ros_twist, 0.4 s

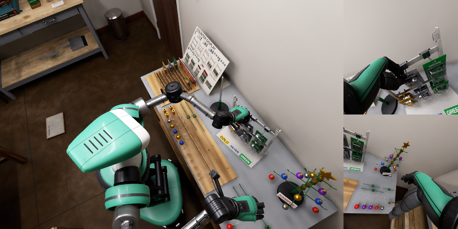R 506 -309 433, 0 0 -100, 100 0 0, 96, tips 15 -12 123, 21 106 124, 4 106 125, -13 107 122, -28 104 102. L 668 102 279, 33 3 -94, -80 -52 -29, 0, tips 15 -42 124, 24 -53 125, 6 -54 125, -10 -43 56, -22 -41 51. Base. Camera 354 -392 1301, -5 51 -86, 98 -12 -13

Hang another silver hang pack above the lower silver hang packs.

right_twist: {linear: {x: 0.000, y: 0.000, z: 0.000}, angular: {x: 0.00, y: 0.00, z: 0.00}}
right_gripper: {position: 0.096}
right_thumb: {thumb_x: 0.000, thumb_y: 0.000, thumb_z: 0.000}
right_index: {index_x: 0.000, index_y: 0.000, index_z: 0.000}
right_middle: {middle_x: 0.000, middle_y: 0.000, middle_z: 0.000}
right_ring: {ring_x: 0.000, ring_y: 0.000, ring_z: 0.000}
right_little: {little_x: 0.000, little_y: 0.000, little_z: 0.000}
left_twist: {linear: {x: 0.003, y: 0.001, z: 0.000}, angular: {x: -0.03, y: 0.04, z: -0.10}}
left_gripper: {position: 0.000}
left_thumb: {thumb_x: 0.000, thumb_y: 0.000, thumb_z: 0.000}
left_index: {index_x: 0.000, index_y: 0.000, index_z: 0.000}
left_middle: {middle_x: 0.000, middle_y: 0.000, middle_z: 0.000}
left_ring: {ring_x: 0.000, ring_y: 0.000, ring_z: 0.000}
left_little: {little_x: 0.000, little_y: 0.000, little_z: 0.000}
cmd_vel: {linear: {x: 0.000, y: 0.000}, angular: {z: 0.000}}
